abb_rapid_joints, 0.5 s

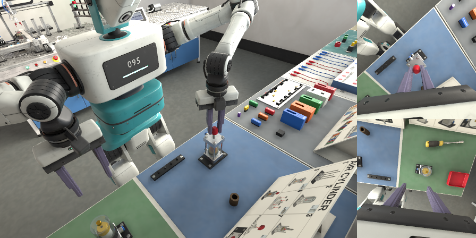R joints 139 73 -121 134 -70 92 63, 304 -288 234, 0 0 -100, -8 -100 0, 71. L joints 118 35 -117 118 -74 71 39, 383 134 165, 1 0 -100, 59 81 0, 25. Torso joints 334. Base. Camera 696 -318 684, -57 51 -65, 71 70 -7
T_ROB_R: MoveAbsJ [138.7,72.6,-121.2,134.0,-69.5,92.2,62.7], vmax, fine, tool0;
T_ROB_R: g_MoveTo 71.5;
T_ROB_L: MoveAbsJ [118.3,35.0,-117.3,117.8,-74.0,71.0,38.7], vmax, fine, tool0;
T_ROB_L: g_MoveTo 24.9;
Set_torso [334.2];
Set_base [0.0,0.0,0.0];

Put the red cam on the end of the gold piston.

T_ROB_R: MoveAbsJ [138.6,72.7,-121.3,134.1,-69.7,92.2,62.7], vmax, fine, tool0;
T_ROB_L: MoveAbsJ [113.3,36.9,-111.8,118.0,-76.7,74.7,-25.4], vmax, fine, tool0;
T_ROB_L: g_MoveTo 0.0;
Set_base [0.0,-0.1,0.0];
